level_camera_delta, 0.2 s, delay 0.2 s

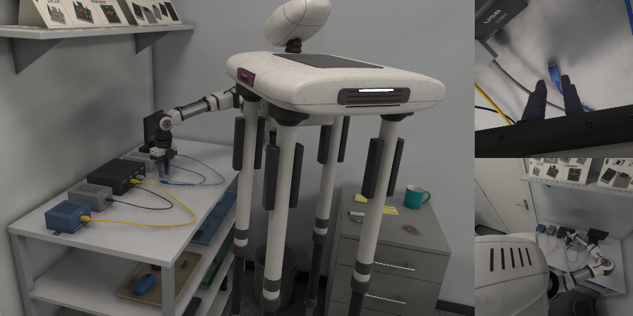R -278 640 1449, -1 100 0, 58 0 82, 23. Base. Camera 686, 2 36 93, 100 -4 0

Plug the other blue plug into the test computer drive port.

R501523500500499500500 B500500500
